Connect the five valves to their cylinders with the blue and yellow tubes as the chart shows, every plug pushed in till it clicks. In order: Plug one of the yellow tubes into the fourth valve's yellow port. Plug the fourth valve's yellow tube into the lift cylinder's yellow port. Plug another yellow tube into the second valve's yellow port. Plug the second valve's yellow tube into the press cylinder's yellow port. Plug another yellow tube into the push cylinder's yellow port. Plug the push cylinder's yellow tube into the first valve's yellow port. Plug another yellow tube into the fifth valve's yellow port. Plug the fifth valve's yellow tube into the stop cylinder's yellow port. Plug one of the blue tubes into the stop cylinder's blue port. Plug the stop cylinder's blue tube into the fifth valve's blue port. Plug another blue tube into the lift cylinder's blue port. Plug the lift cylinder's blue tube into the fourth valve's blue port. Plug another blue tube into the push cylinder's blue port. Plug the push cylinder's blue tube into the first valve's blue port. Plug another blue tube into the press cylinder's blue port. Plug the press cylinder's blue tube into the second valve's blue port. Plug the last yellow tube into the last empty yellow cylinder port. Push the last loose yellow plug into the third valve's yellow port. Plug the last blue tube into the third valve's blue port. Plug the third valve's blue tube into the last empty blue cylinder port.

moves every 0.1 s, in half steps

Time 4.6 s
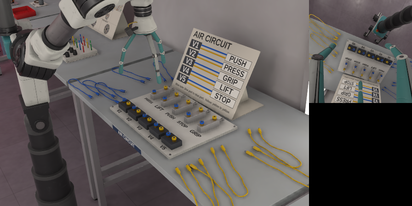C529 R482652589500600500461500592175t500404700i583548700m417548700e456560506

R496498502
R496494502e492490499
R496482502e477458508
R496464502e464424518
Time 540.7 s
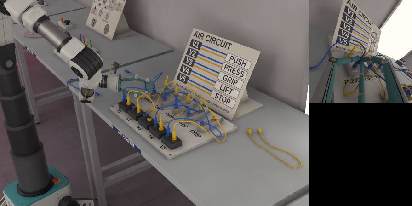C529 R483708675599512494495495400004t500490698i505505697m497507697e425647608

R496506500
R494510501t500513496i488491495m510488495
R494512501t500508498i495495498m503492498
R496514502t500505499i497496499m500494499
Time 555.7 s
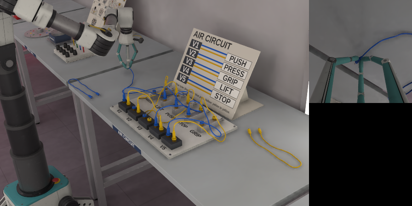C529 R450719761492599511421501439005t500487698i506505697m496504697e432647664

R480378520521490488500i484484491
R473370527530488483500
R468364531532486481500t500522492i483483490m514482491
R468362533530486481500t500521492i485484491m512483492e515484477
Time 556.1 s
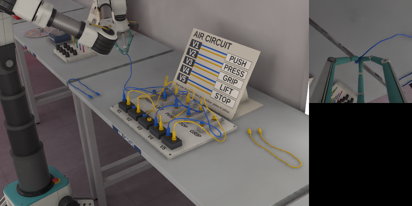C529 R447699766499597525425516436005t500486698i506504697m496504698e436644658

R468362533526484481500
R470362531524484483500m511483492
R471358527522484482500
R473358523518486484500
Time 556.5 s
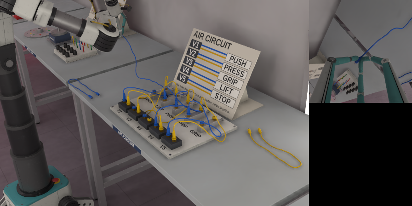C529 R443676772506592539434533433005t500486698i506504697m496503697e438640658

R474356519516486484500
R477356511514486481500t501522491m510483493
R480356502510486481500e523448515
R488358483506486479500e523442509
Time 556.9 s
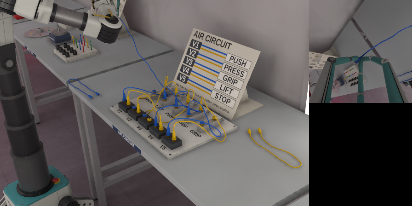C529 R440653775512587547443545431005t500486698i506504697m496503698e442632661

R498364464502488478500
R511386435497490475500t501523491i486484491m509483493
R526410410491492473500e536420432
R537446387487494474500e531428405
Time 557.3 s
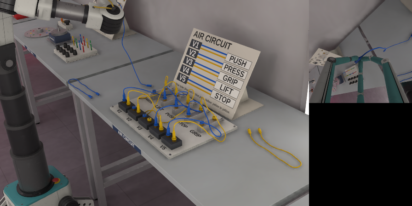C529 R442633766521585548454552428005t500486698i506504697m495503698e447621658

R546474376483496476500e525428382
R548500373478498477500t501524491i487483491m508483494e516438375
R550516375476500477500t501526490i485482490m510482493
R548530377476502477500t501525490i487483491m507483494
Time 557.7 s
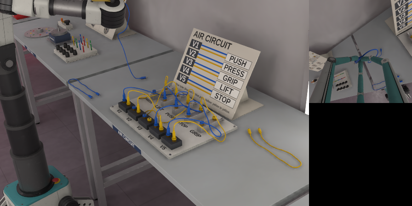C529 R451631745532586540462550422005t500486698i506504697m495503698e450611639

R548540379475502475500t501525490
R547548380473502475500t501524490
R545554384471502473500t501525490
R545560386471502473500t501525490
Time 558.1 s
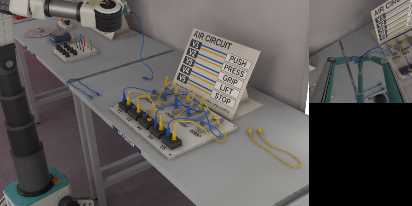C529 R461639725545585527468543416005t500486698i505504697m495503698e448610623

R542564390469502470500t501525490
R542570392467502470500
R540574394465500468500
R539578400466500466500i488482492m507484495
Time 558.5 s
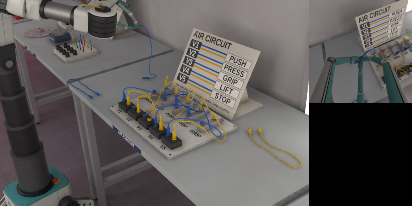C529 R469650706559580512474533409005t500486698i505504697m495503698e443611610

R534578407464498464500
R531578417466498462500
R526576426466496462500t500520493i482489491m521488489
R523574434466494462500
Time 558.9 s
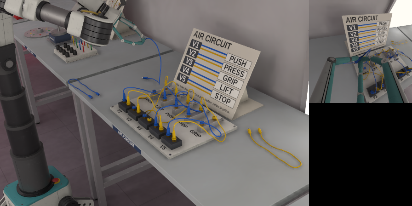C529 R476662690574568498480519404005t500486698i505504697m495503698e439615603

R519572440466494462500
R516570447468492462500
R511568455468492460500
R508566461468490460500
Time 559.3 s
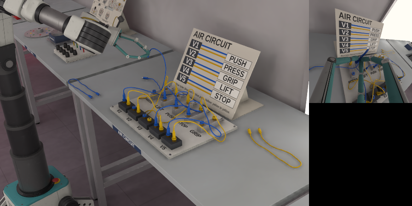C529 R481673680586550490486504401005t500487698i505505697m496504697e436621601

R506564468468488460500
R503562474470486462500
R500560480472486463500
R498558486474486465500
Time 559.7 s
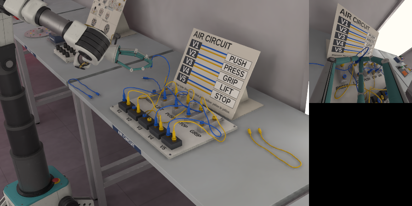C529 R483683675595528490493489401005t500487698i505505697m496504697e434628603

R497560492477486469500
R496568496484490478500
R496576498
R496574500
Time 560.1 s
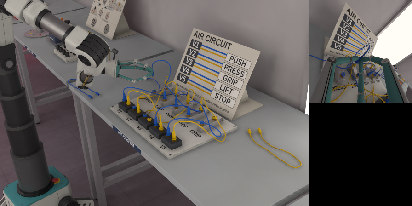C529 R483693674599513494496479402005t500487698i505505697m496504697e432635607

R496566500
R498550500
R496536500
R498520500
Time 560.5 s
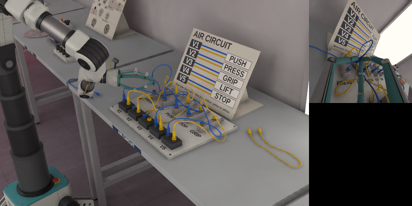C529 R483702674599513494496479402005t500487698i505505697m496504697e431640610

hold
hold
R496498502
hold
hold
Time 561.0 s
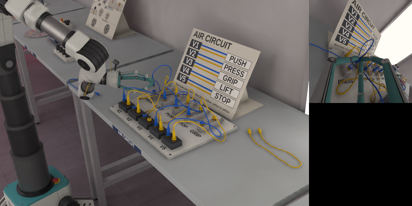C529 R483704674599513494497479402005t500487698i505505697m496504697e431641610

hold
R496500502
R496504502502500500500
R496508502504500502500
R494510501506500503500
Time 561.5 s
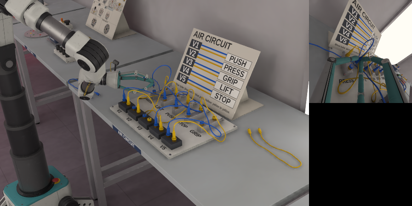C529 R483705674599514494497480402005t500487698i505505697m496504697e430641610

R494510501506500503500
R494508501506500503500
R498508500
R504506498
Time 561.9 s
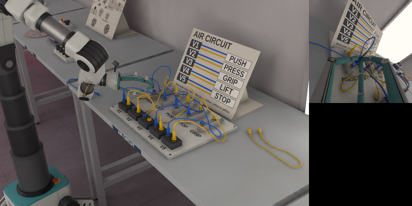C529 R482707675599515494497483401005t500487698i505505697m496504697e430642610

R506506497
R506504497
R502504498
R498504500
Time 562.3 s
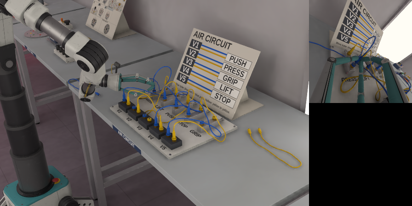C529 R483708674599515494497483401005t500487698i505505697m496504697e430642610

R496506502
R496510502t500520493i480487490m520486489
R496512500t500523491i476484487m523484487
R498512500t500526490i473482485m526482485
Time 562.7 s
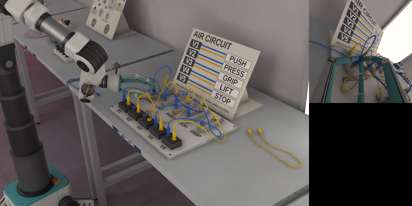C529 R483709674599515494497484401005t500487698i506505697m497505697e430643611

R496514500t500527489i471481483m527481483
R496514498m526481484
R494516497i470481483
R494516495
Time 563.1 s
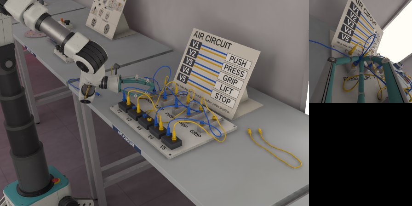C529 R483710675599514494497484401005t500487698i507505697m499505697e429643611

R496516496
R499516494t500526489i471482484m526481484
R501514494t500526489
R503516494
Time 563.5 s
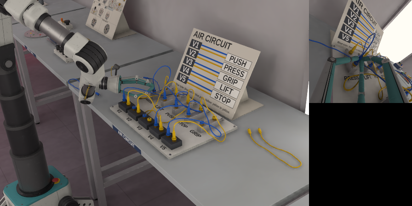C529 R483711675599514495497484401005t500488698i507506697m500505697e429644611

R500516496
R498514498
R496510496
Ri471481484
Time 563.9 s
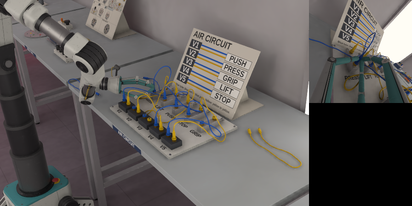C529 R483711675599514495497484401004t500488697i506506697m499505697e429644612

hold
hold
R498502496
R498492496
R498488496
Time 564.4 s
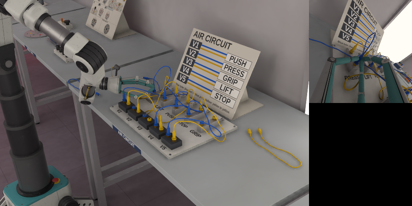C529 R483711675599515495497484401004t500488697i506506697m499505697e429644611

R498484496
Rm527481483
hold
hold
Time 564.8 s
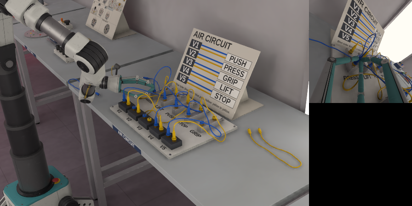C529 R483711674599516495497483401003t500488697i503506697m497504698e430643610

hold
Rt500520493i480486489m522486488
Rt500507498i493495497m508495497
Rt500499500i501500500m500501500
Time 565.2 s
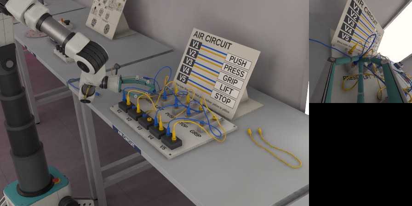C529 R483710674599516494497483401004t500488698i503506697m495504698e430643610

Rt500499500i502501500m500501500
Rt500497500i502502500m500501499
Rt500497500i502502500m499501499
Rt500497500
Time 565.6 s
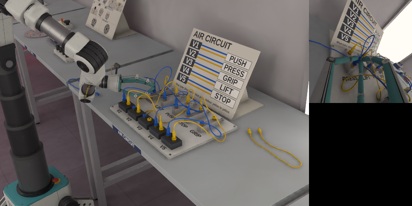C529 R483709674599515494497483401009t500485697i506507697m494505698e430643610

Rm499501500
R494498501
R482496502t500499501i505501501m493503501
R468490502i507501501m492503501
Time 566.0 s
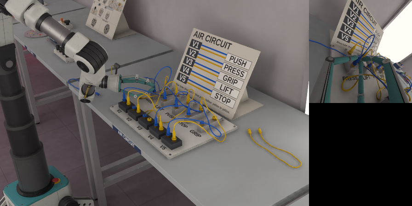C529 R483709674599515494497483401013t500483698i508508697m492507698e429643610

R451470503t500500501i507501502
R443446504t500500501m497501501
R447414504i502501501
R457390505
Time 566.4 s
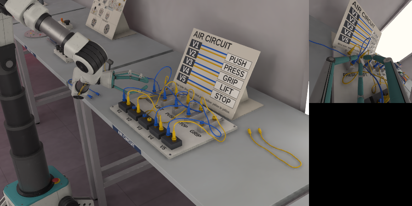C529 R475703675599516495497483401022t500482699i514509699m485509699e429642609

R469388511506498505500i501500500
R480402520511498511500
R490432537518496520500
R498458554523494529500
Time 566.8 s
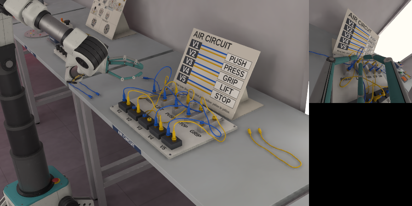C529 R471687678597522497499488401023t500482699i515509699m485509700e431636605

R505474567524494535500
R508480573526496539500e518466502
R510484578524498541500e521468512
R509486581521500543500
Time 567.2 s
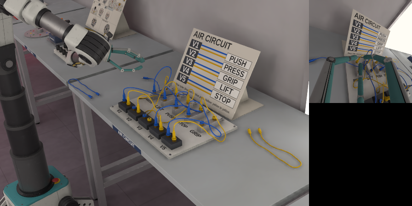C529 R472685689591542503502502400023t500482699i515509699m485509700e434631606

R511488586519504544500
R511490586517506546500
R511492586515510548500
R511494582513512548500
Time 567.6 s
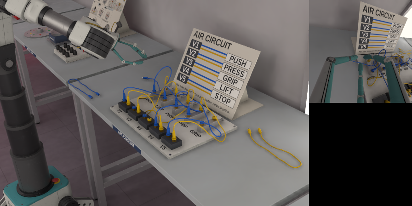C529 R474686703578563505497512401023t500482699i515509699m485509700e438629612

R511496580511514545500
R510498578509516545500
R510502572509520543500
R511504568509522543500
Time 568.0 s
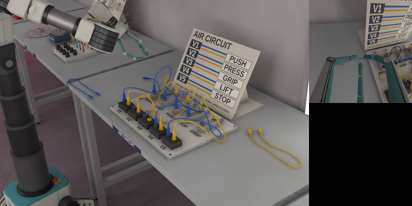C529 R475687716560580503484516403023t500482699i515509699m485509700e442629624

R509506561510524541500
R510510557510526541500
R508512551508528539500
R509516547508528539500
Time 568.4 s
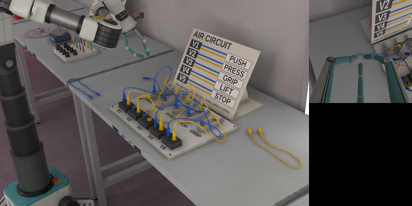C529 R476690725540592500466515407023t500482699i515509699m485509700e444629634

R508518541510530537500
R508518537510530537500
R507520531512532536500
R507522527512532534500
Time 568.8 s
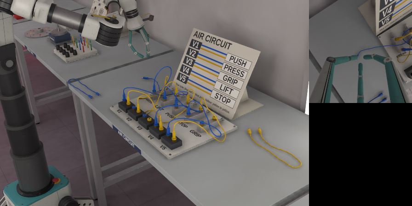C529 R477694731519598500448510415023t500482699i515509699m485509700e444630642

R506524521511532531500
R504524517511532529500
R505522513511528527500
R503520510510526523500
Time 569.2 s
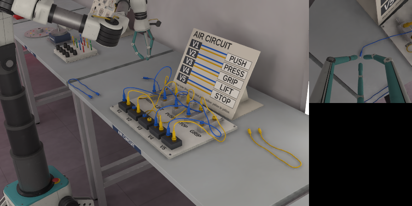C529 R477698735502600504433504426023t500482699i515509699m485509700e443632646

R501516508510522517500
R499514506508518515500
R500510502507514511500
R500506500505510509500
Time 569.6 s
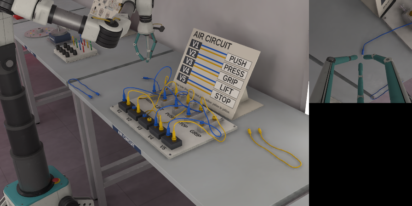C529 R477701736493599509425501434023t500482699i515509699m485509700e443633646

hold
R498500500
R496498502500502500500
hold
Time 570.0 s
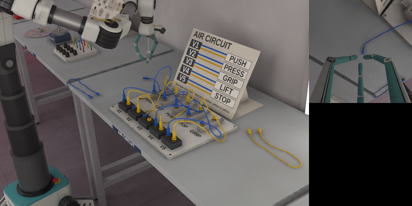C529 R477702736491599511423500436023t500482699i515509699m485509700e443634646

hold
hold
R496508498500494500500m501499500
R496522496500486500500t500508498i491495497m510494497
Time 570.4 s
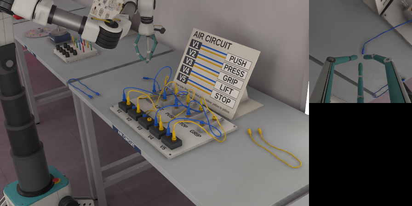C529 R477702736491599511423500436023t500482699i515509699m485509700e442634646

R494536495500476500500t500502500i499499500m502499500
R494544495500468498500t500505499i494496499m507496498
R494548495500460498500t500514495i483490493m517490493
R492552495500456498500t500503499i497498499m503498499
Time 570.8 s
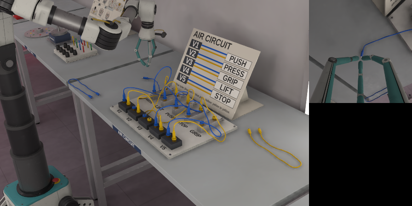C529 R476709735490599509434500425001t500492697i506503697m495502696e442635647

R492554495500456500500t500494502i507504503m492505503
R492554495500460500500t500493503
R492554495500472500500
R494550495500484500500
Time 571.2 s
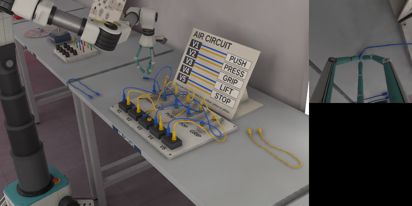C529 R476717735488599507451500413015t500486699i512506699m488507699e441637649

R494544497500492498500i500501500
R494538499
R494528501
R496518500
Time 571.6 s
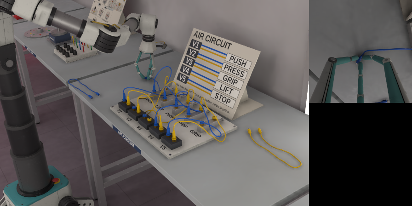C529 R475725734488599506456500410016t500486700i512507699m488507699e439640650

R498510500
R496506500
Ri502500501
Ri501499501
Ri498498501
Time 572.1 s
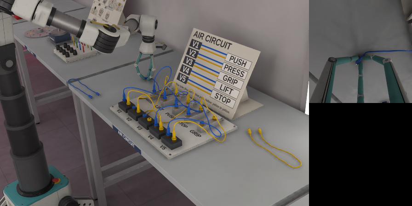C529 R475726734489599506456500410016t500486699i511507698m487508699e439640650

hold
hold
Rt500505498i497497499m506496498
Rt500516494i484490493m519488492
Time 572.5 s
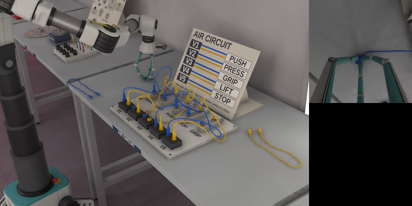C529 R475726734489599506456500410013t500486699i509506698m488507699e439640650

Rt500526489i472483485m530482484
Rt500528488i470481483m528480484
Ri472480483m522481487
Rt500526489i472481484m525481486
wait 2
R496490498
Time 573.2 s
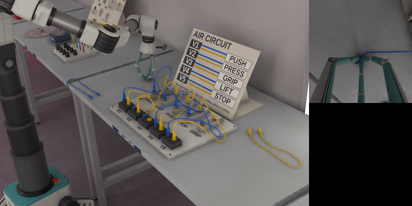C529 R475726734488599506456500410004t500489698i505505697m497506696e439640650

R496476498
R496458500
R498444500t500519493i480486490m517486491
R496442502t500518494i481487491m515487492
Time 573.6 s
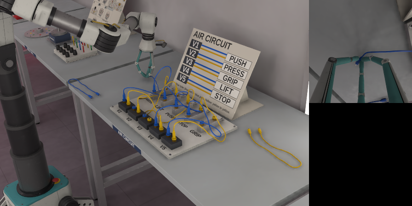C529 R475722734488599506456500410005t500489698i505505697m497506696e440638649

R496448500
R496458500
R498470500
R496480500500500502500
